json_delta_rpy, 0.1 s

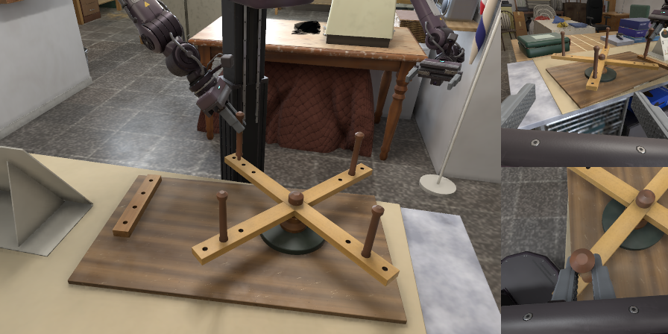R 319 -278 225, 42 49 -76, 76 -65 0, 14. L 434 319 266, 31 -94 -12, -95 -30 -6, 110. Base. Camera 1026 -709 645, -70 46 -55, 54 84 2

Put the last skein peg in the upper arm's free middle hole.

{"right": {"position": {"x": -0.3, "y": 3.3, "z": -3.7}, "rotation": {"roll": 0.0, "pitch": 0.0, "yaw": 3.5}, "grip": 0.00}}
